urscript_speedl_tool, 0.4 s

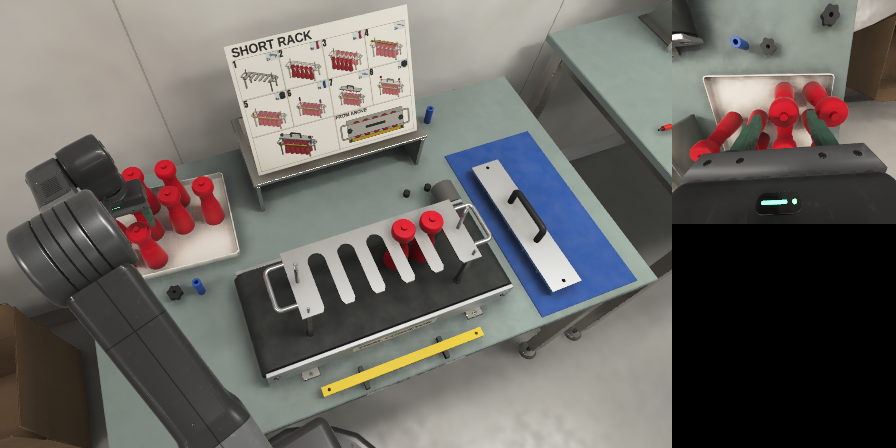R -421 911 519, 1 100 0, -94 0 -35, 64. Base. Camera 1082, 1 87 50, 100 -1 0

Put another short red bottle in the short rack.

speedl(in_tool([0.001, -0.001, 0.056, 0.00, 0.00, 0.00]), a=5)
rq_move(106)
set_base([0.000, 0.000, 0.000])
